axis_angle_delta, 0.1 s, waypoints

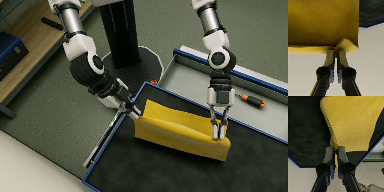R 788 -96 1119, 34 41 -85, -77 64 0, 3. L 928 126 1117, 82 -32 -48, 39 92 5, 3. Camera 1087 -117 1766, -47 9 -88, 28 96 -5

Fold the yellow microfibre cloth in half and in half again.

right position: 0.1 -0.1 -0.4; rotation: -0.73 -0.46 -0.50 0.2; gripper: 0.0
left position: 0.1 -0.1 -0.3; rotation: 0.42 -0.69 0.59 0.1; gripper: 0.0
